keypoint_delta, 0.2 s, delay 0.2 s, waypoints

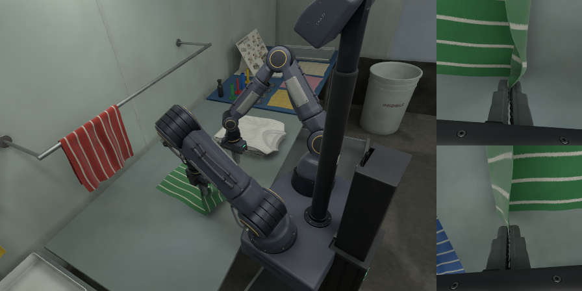R -3 832 938, 6 100 -5, -76 8 64, 2. L -151 833 760, 6 100 -5, 76 -8 -64, 3. Base. Camera 1772, -7 61 79, 99 11 0

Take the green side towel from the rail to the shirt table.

R451526538531491475538496468 L454525536530490475538496468 B501500500
